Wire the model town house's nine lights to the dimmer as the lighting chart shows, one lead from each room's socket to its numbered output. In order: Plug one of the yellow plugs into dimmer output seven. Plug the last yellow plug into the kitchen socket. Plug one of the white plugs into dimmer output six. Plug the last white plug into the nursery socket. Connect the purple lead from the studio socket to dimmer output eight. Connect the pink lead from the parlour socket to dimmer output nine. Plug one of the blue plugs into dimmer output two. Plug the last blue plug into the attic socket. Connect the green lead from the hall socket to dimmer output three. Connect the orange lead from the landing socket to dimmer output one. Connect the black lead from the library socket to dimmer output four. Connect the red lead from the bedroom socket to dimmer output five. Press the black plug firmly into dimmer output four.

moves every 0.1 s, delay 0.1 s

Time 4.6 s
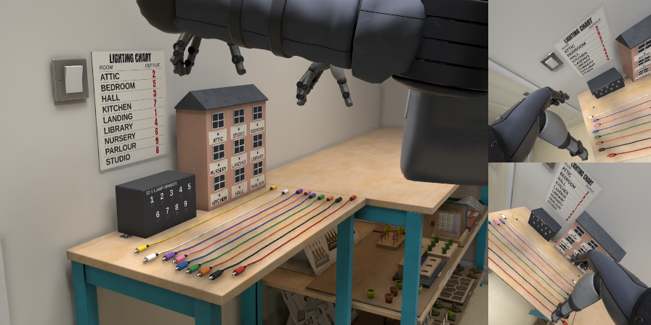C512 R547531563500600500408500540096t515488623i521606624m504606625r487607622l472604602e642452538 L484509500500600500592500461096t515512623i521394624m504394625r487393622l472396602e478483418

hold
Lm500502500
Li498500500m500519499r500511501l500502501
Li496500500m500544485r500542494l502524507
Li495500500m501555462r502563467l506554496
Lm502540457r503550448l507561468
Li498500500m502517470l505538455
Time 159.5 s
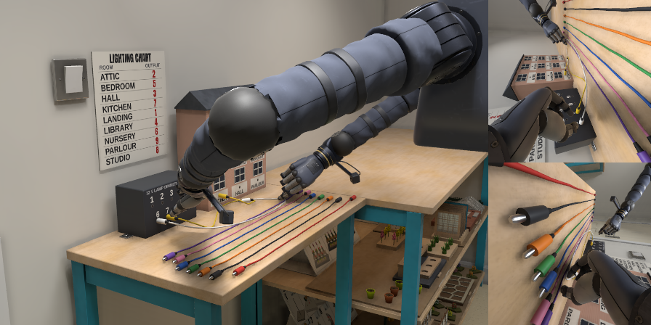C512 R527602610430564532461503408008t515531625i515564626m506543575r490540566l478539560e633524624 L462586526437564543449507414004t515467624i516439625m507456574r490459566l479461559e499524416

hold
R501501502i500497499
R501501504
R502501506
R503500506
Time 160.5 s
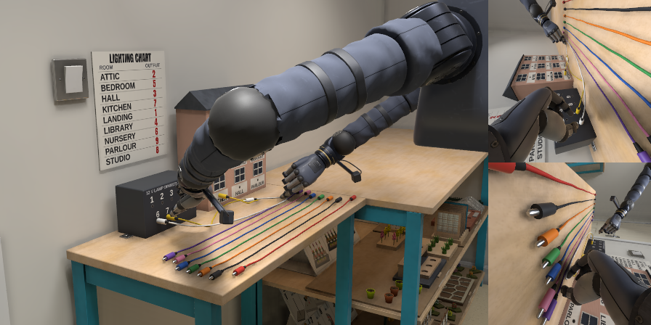C512 R529602613430564532462503408007t515531625i515562625m507543575r490540566l478539560e635523624 L462586526437564543449507414004t515467624i516439625m507456574r490459566l479461559e499524416

R503500505
R503499505
R503499505i500499500
R503499505
R504500504
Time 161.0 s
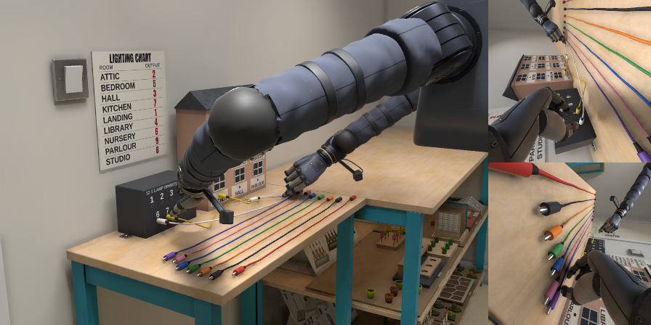C512 R530602616430564532461503408007t515531625i515562625m507543575r490540566l478539560e636523624 L462586526437564543449507414004t515467624i516439625m507456574r490459566l479461559e499524416

R504501504
R503501504
R501500503
hold
hold
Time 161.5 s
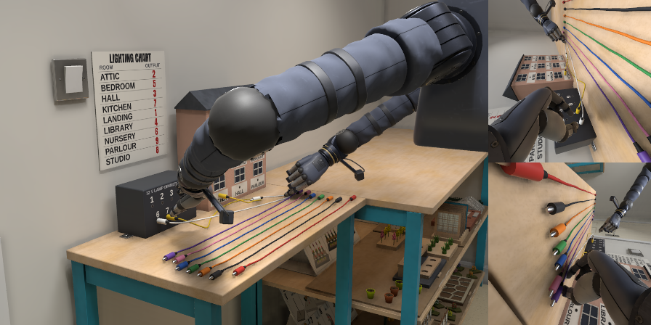C512 R532602618430564532461503408007t515531625i515562626m507543575r490540566l478539560e638523624 L462586526437564543449507414004t515467624i516439625m507456574r490459566l479461559e499524416

hold
R501499500i500499499
hold
hold
hold
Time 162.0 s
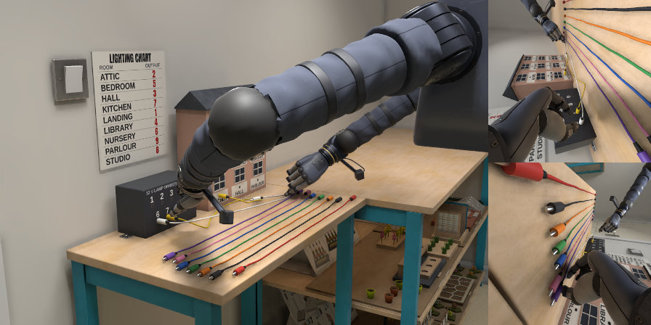C512 R532602618430564532461503408007t515531625i515562625m507543575r490540566l478539560e638523624 L462586526437564543449507414004t515467624i516439625m507456574r490459566l479461559e499524416

hold
hold
hold
R496500498t500503499i500500501
R493499496t501507498i501496499m500500498r500500499l500500499
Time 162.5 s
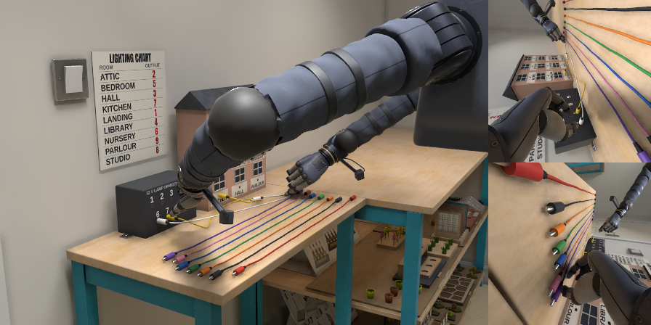C512 R532602618430564532461503408007t515531625i515562625m507543575r490540566l478539560e638523624 L462586526437564543449507414004t515467624i516439625m507456574r490459566l479461559e499524416

R493496495500499500500t501500500i500499500m499500500r499500500l501500500
R495494496499498500500t500498501r500500501
R496491497498495500500m500500501r500500501
R496488498498493501500
R495490498498492501500i500501500
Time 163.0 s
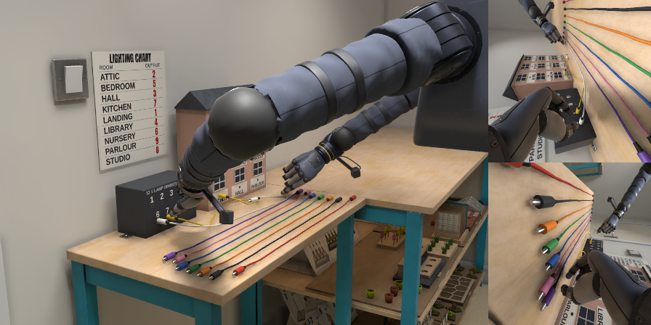C512 R529599616429564528465502406005t515532625i516561625m506543574r490540566l479539560e635521624 L462586526437564543449507414004t515467624i516439625m507456574r490459566l479461559e499524416

R494493498498491501500
R491495496499489500500
R489497495500487500500
R487498495500486500500
R487499494500485500500
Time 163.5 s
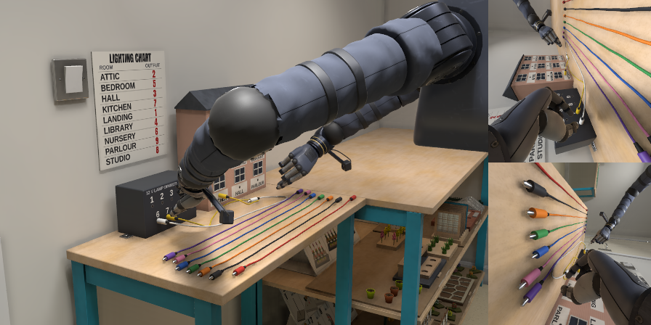C512 R525595614424564512484500401006t515532625i516562625m506544575r490540566l479539560e629521624 L462586526437564543449507414004t515467624i516439625m507456574r490459566l479461559e499524416

R486500494500485500500
R486501494500485500500
R487501495500487500500
R489501496501489499500
R492501497501492500500
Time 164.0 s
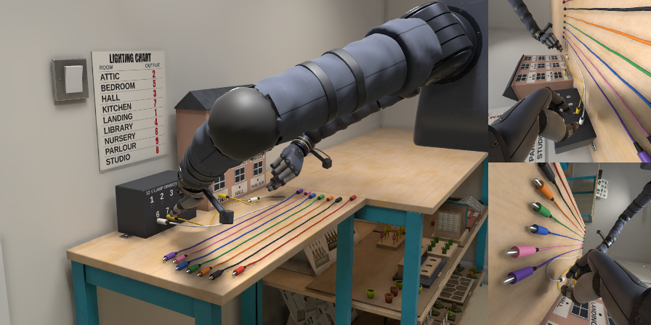C512 R517595610424564490512499401006t515532625i516562625m506544575r490540566l479539560e614523621 L462587526437564543449507414004t515467624i516439625m507456574r490459566l479461559e499524416

R495500498500495500500
R498500499500497500500
hold
hold
R498504500500498499500t500502499i500498500
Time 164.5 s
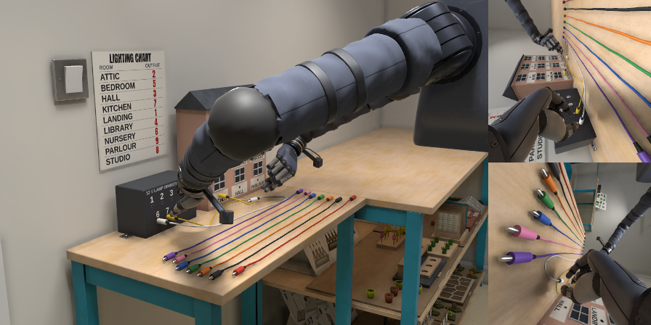C512 R515596609425564484521500402006t515532625i516562625m506544575r490540566l479539560e607524618 L462587526437564543449507414004t515467624i516439625m507456574r490459566l479461559e499524416

R497508500500495499500t500506498i500497499m500500499r500500499
R496509499500494500500t500502500i500498500m500500499
R497508499500495500500t500504499i500497499
R498508500t501508498i501492498m500500497r500500497l500500498
R499507500t500499501i500500501m500500501r500500501l499500500
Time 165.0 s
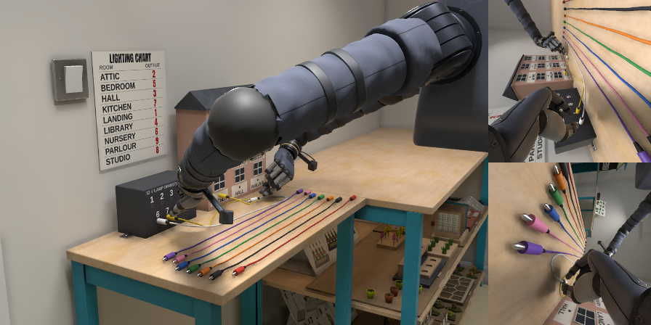C512 R513599608427565478529500404001t515536624i516559625m506544574r490540566l479539560e601527614 L462587526437564543449507414004t515467624i516439625m507456574r490459566l479461559e499524416

R499504500t500502500i500499500m500500501r500500501l500500499
R499503500t499494501i499504501l500500501
hold
Rt500496501
hold
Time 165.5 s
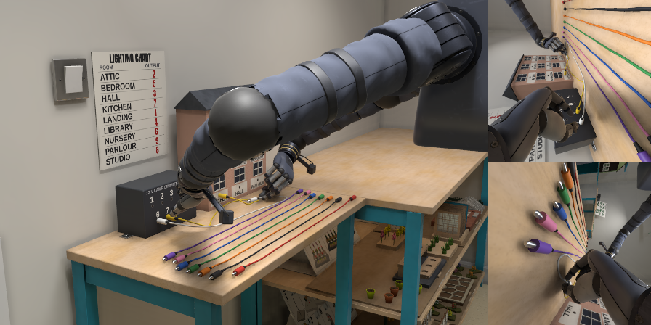C512 R513602608427565478529500404000t515535624i516558625m506544574r490540566l479539559e599529613 L462587526437564543449507414004t515467624i516439625m507456574r490459566l479461559e499524416

hold
R501501501t500506500i500497501
R501502501
Rt500506500i501495500
Rt500505500i501493499
Rt500506500i501493499
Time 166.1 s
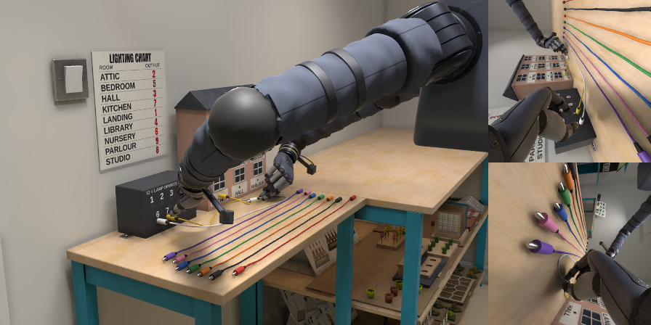C512 R513602608427565478529500404000t515539625i516557626m506544574r490540566l479539559e599530612 L462586526437564543449507414004t515467624i516439625m507456574r490459566l479461559e499524416

Rt500506500i501493499
Rt500507499i501492498
Rt500506498
Rt501512496i502487495m500500498r500500497l500501498
Rm500500497l501500497
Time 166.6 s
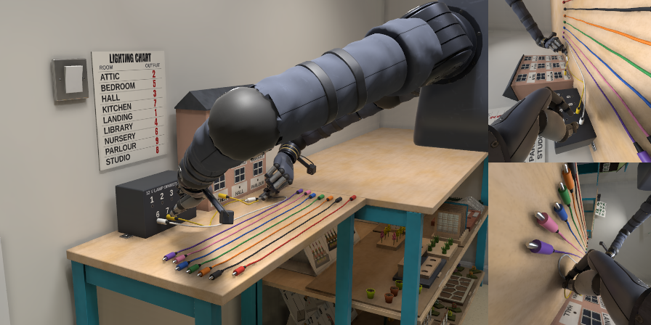C512 R513602608427565478529500404000t515541626i516555626m506544574r490540566l479539559e599530612 L462586526437564543449507414004t515467624i516439625m507456574r490459566l479461559e499524416

Ri502487496m500500497r500500497l501500497
Rm500500497r500500497l501500498
Rm500500497r500500497l500500498
Rm500500497r500500497l500500498
Rm500500497r500500497l500500498
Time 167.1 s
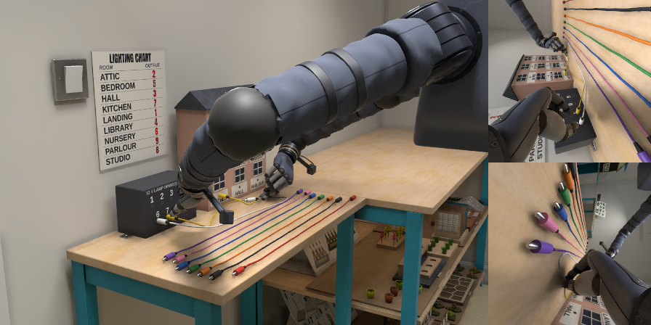C512 R513602608427565477529500404000t515542625i516554626m506544569r490540561l479539556e599530612 L462586526437564543449507414004t515467624i516439625m507456574r490459566l479461559e499524416

R501499501m500500497r500501498l500501498
R501497501500501500500m500500497
R501494500500502501500t501510497i502489496m500501498r500501499l500501499
R501492499500502501500t500508498i501491497m500501500r500501500
R502491499500503500500m500500502l500500501
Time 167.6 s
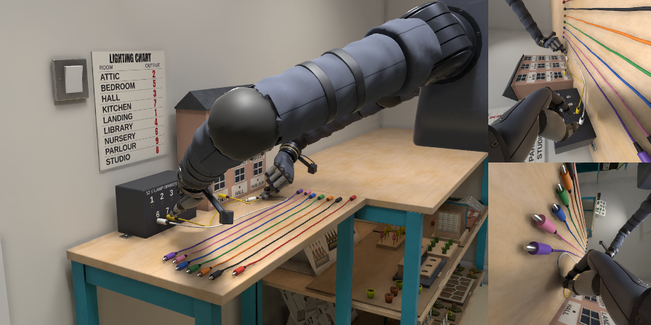C512 R513601608427564479528500404000t515542625i516554626m506544565r490541559l479540553e601529614 L462587526437564543449507414004t515467624i516439625m507456574r490459566l479461559e499524416

R502492499500504500500i502490497r500501501
R503493500500506500500m500499502
R504493500500508500500r500500501l500500501
R505493500500508500500
R504493500500507500500
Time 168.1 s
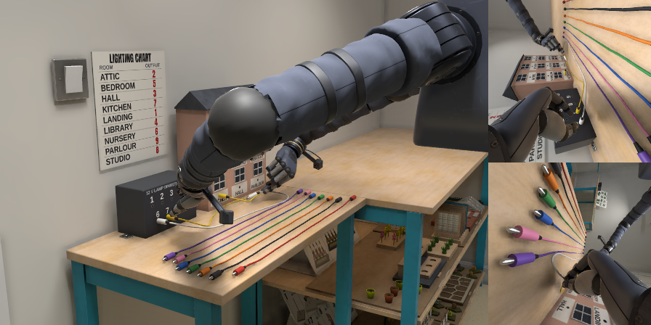C512 R515597609425565486518500402000t515543626i517554626m506544567r490542559l478540554e609525619 L462587526437564543449507414004t515467624i516439625m507456574r490459566l479461559e499524416

R502495500500505501500
R501498500500503501500
hold
hold
hold
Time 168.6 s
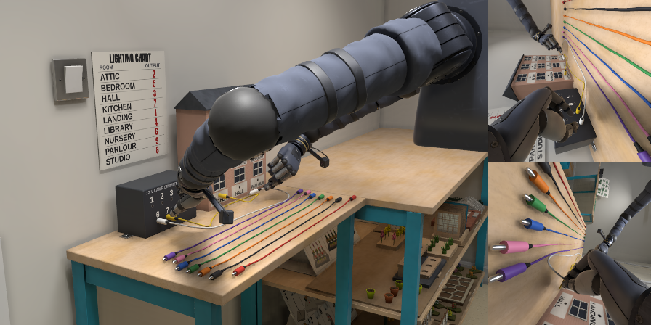C512 R516595609424564493510500400000t515543626i517554626m506544567r490542560l478540554e614523621 L462586526437564543449507414004t515467624i516439625m507456574r490459566l479461559e499524416

hold
R501499500500502500500
R501499500500503500500
R503500501500505500500
R504500500500507500500
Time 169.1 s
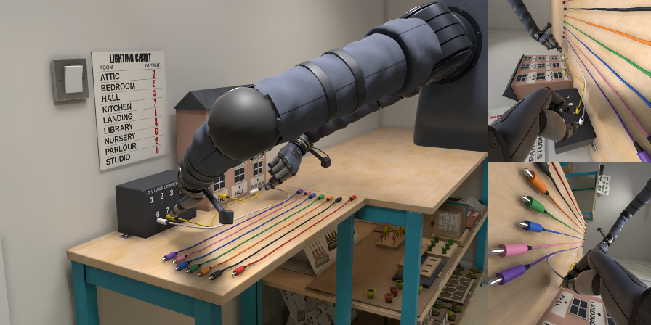C512 R516594609423564495506500400000t515543626i517554626m506544567r490542560l478540554e615523621 L462587526437564543449507414004t515467624i516439625m507456574r490459566l479461559e499524416

R505500500500509500500
R506500500499511500500
R506500500499512500500
R506500500500512500500
R506502500500512500500
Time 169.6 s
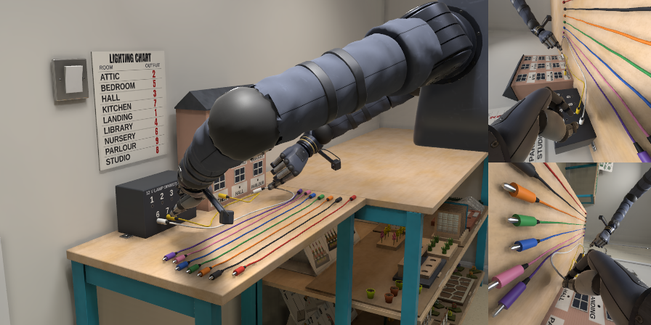C512 R519595610424564510487500401000t515543626i517554626m506544567r490542560l478540554e623522623 L462586526437564543449507414004t515467624i516439625m507456574r490459566l479461559e499524416

R505502500500512500500
R505502499500511500500
R505503499500510500500
R504505500500510500500
R504505501500510500500
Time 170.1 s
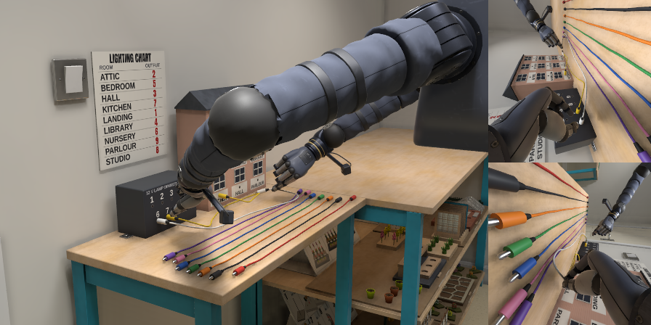C512 R522596610428565526466500406000t515543626i517554626m506544567r490542560l478540554e629521624 L462586526437564543449507414004t515467624i516439625m507456574r490459566l479461559e499524416

R504505499500509500500
R503506498500509500500
R503506498500509500500
R503506498500507500500
R502506499500505500500
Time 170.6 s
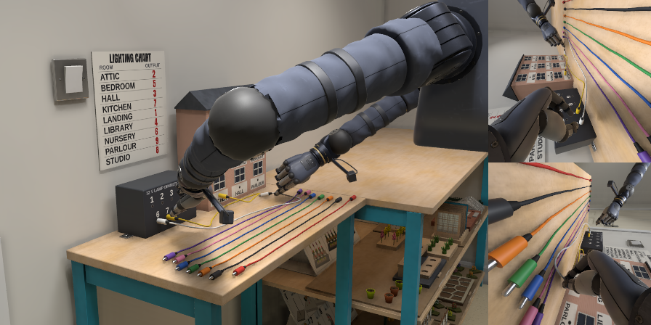C512 R524600610434565538450500414000t515543626i517554626m506544567r490542560l478540554e632523624 L462586526437564543449507414004t515467624i516439625m507456574r490459566l479461559e499524416

R501505499500503500500
R500504499500502500500
hold
R500501500
hold
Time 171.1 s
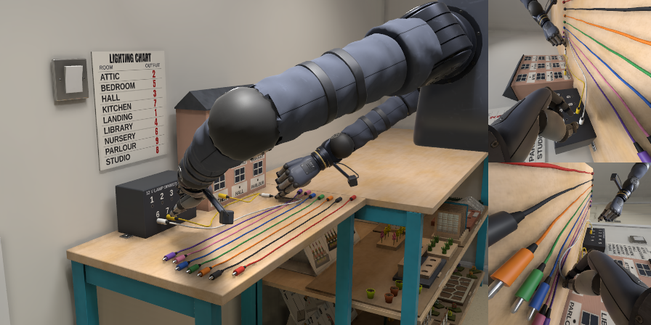C512 R524602610436565541446500416000t515543626i517554626m506544567r490542560l478540554e632526623 L462587526437564543449507414004t515467624i516439625m507456574r490459566l479461559e499524416

hold
hold
Rt500505498i501492498m500500501r500500501l501500501
Rt500498499i500499499m500500504r500499503l500500502
Rt500492499i499507500m500500506r500499505l500500503
Rt500491499i499509500m500500505r500499505
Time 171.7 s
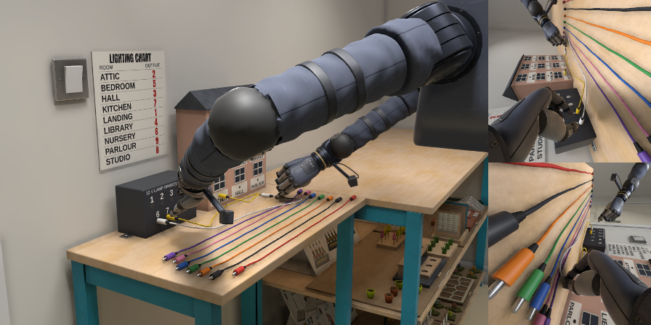C512 R524602610436565541446500416000t515541626i517553626m506543569r490541561l479540555e632526623 L462587526437564543449507414004t515467624i516439625m507456574r490459566l479461559e499524416

Rt500492498i498512499r500500502l500500502
Rt500496499i499511497r500500501l501499502
Ri499506499
Ri500500501l500499501
Ri500497501
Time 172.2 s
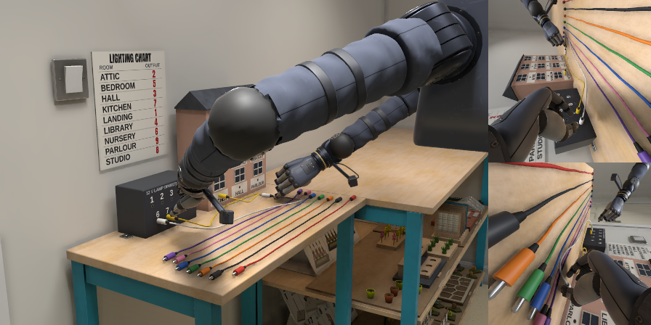C512 R524602610436565541446500416008t515531624i515565624m507543574r490540566l479540559e632526623 L462587526437564543449507414004t515467624i516439625m507456574r490459566l479461559e499524416

hold
R500499500
R500498500
R499496501
R498493502
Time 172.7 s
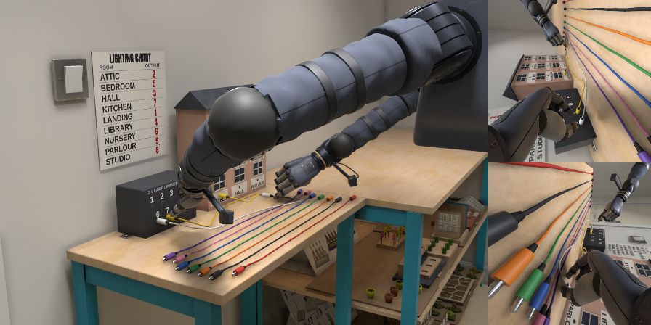C512 R524601610436565541446500416007t515531624i515562625m507543574r490540566l478539559e632526623 L462586526437564543449507414004t515467624i516439625m507456574r490459566l479461559e499524416

R496492503
R494492504
R495494503
hold
hold
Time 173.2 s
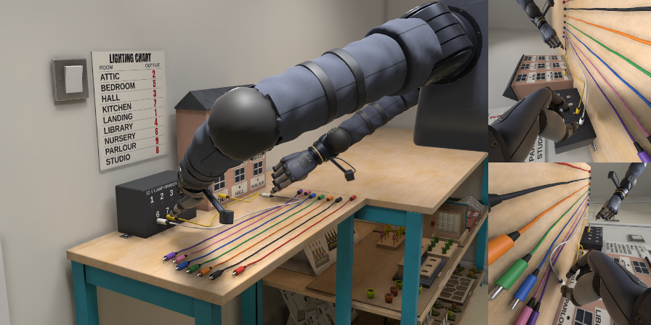C512 R522598611436565541446500416007t515531624i515562625m507543574r490540566l478539559e630522624 L462587526437564543449507414004t515467624i516439625m507456574r490459566l479461559e499524416

R499500500
R497500501501496502500
R494500503502492503500
R493500504503490503500
R493500504502490504500
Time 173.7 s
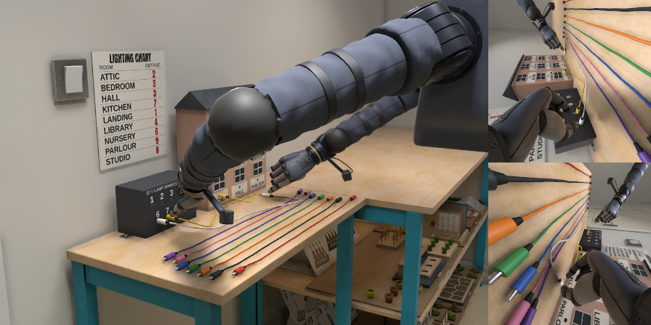C512 R520597612431562537453500412007t515531624i515562625m507543574r490540566l478539559e630524623 L462586526437564543449507414004t515467624i516439625m507456574r490459566l479461559e499524416

R493503503502491504500
R494506502502492503500
R496507502
R498506502500499501500
R499505500
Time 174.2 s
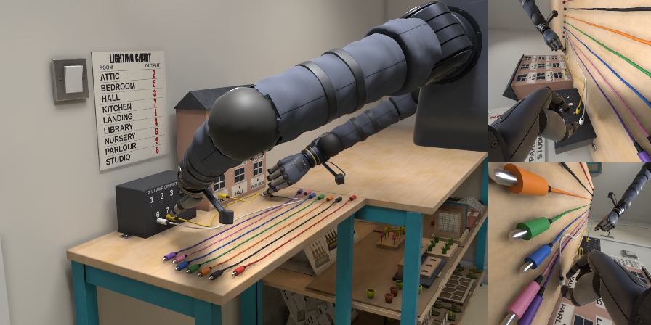C512 R516600613424557529465501406007t515531624i515562625m507543574r490540566l478539559e629530621 L462587526437564543449507414004t515467624i516439625m507456574r490459566l479461559e499524416

R500504500500500500500
R500503500
R500502500
hold
R500500500
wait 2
R501501500
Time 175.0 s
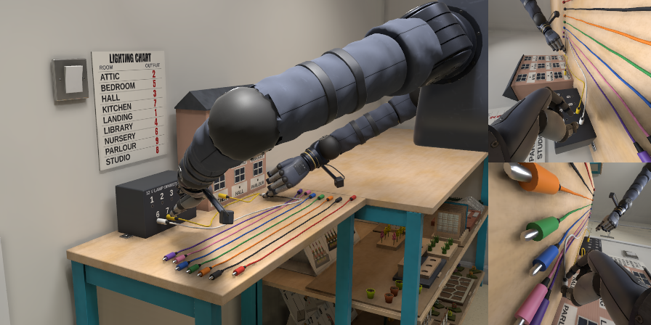C512 R516602613423557529465500406007t515531624i515562625m507543574r490540566l478539559e628532620 L462586526437564543449507414004t515467624i516439625m507456574r490459566l479461559e499524416

R501502499
hold
R501500500
Rt500502500i500497499
Rt500506499i501493498m500500497r500500498l501500498
Rt500501500i500499500m499500500r499500500l501500500
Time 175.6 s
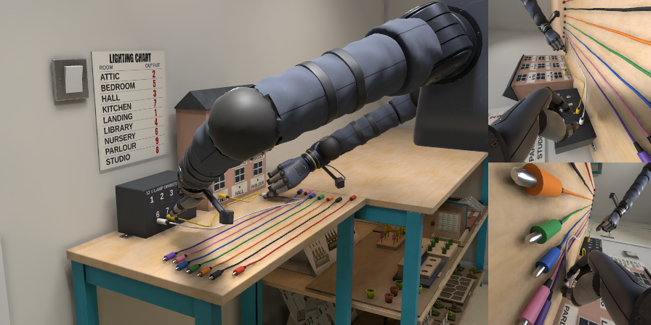C512 R517602613423557529465500406006t515532624i515562625m507543574r490540566l478539559e628532620 L462586526437564543449507414004t515467624i516439625m507456574r490459566l479461559e499524416

Rt500503499i500497499m500500499r500500499l500500499
Rt500501500i500498500m500500497r500500497l500501498
Rl500500497
Ri500499500m500500497l500501498
Rt500503500i500498500r500501498
